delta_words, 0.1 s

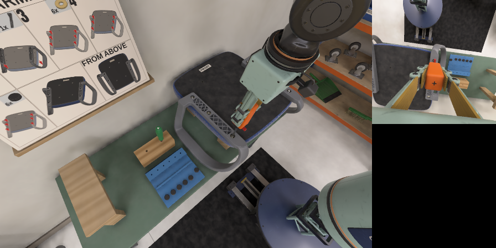R 179 459 298, -6 100 7, -79 0 -62, 41. Base. Camera 841, -1 87 50, 100 1 0

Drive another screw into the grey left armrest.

R down 4 tipaway 0 close 21 B500500500
